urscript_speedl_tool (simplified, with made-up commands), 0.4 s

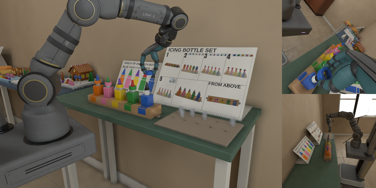R 30 137 795, 0 100 0, -84 0 55, 26, tips 13 20 104, 20 58 105, 5 58 105. Base. Camera 329, -1 28 96, 100 4 0

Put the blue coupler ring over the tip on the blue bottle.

speedl(in_tool([-0.031, 0.044, -0.033, 0.00, 0.00, -0.49]), a=5)
rq_move(220)
set_thumb([0.000, 0.000, 0.000])
set_index([0.000, 0.000, 0.000])
set_middle([0.000, 0.000, 0.000])
set_base([0.000, 0.000, 0.000])
